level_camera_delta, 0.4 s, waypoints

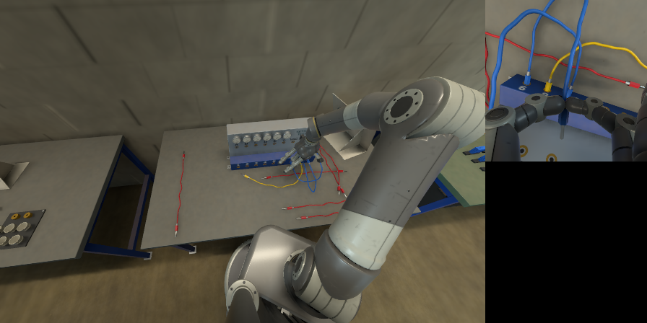R 327 747 506, 7 99 8, -93 9 -37, 0, tips 0 -14 158, 30 115 165, 0 9 160, -30 116 164. Base. Head 24 56. Camera 1698, 0 83 55, 100 0 0

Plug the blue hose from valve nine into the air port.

R533495545502528497499t500503498i500505496m500495497r500500500 B499500500
